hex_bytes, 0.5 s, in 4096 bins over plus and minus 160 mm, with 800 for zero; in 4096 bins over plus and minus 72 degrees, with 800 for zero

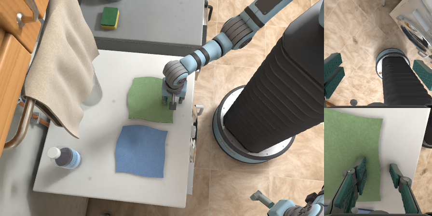R 31 940 359, 0 100 0, 100 0 -9, 45. L 284 756 -52, 0 100 0, -63 0 78, 120. Camera 963, -1 95 33, 100 1 0

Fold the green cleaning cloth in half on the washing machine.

97D9AF80D7F97F2722A0D800801800800800800000
